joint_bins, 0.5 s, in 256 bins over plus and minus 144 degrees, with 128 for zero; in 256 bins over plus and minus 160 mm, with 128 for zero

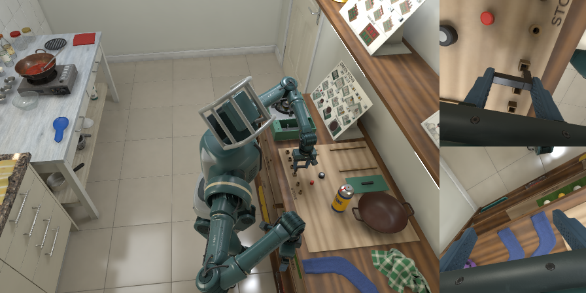R joints 43 95 -13 130 -67 110 -138, 271 -366 297, 0 0 -100, 0 100 0, 110. L joints 97 52 -113 122 -96 73 -6, 372 203 82, 0 0 -100, -97 -26 0, 52. Torso joints 432. Base. Camera 139 -852 1390, -12 65 -75, 99 16 -1

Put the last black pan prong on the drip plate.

127 128 129 128 128 128 128 255 134 140 127 129 131 132 139 98 127 128 128 128
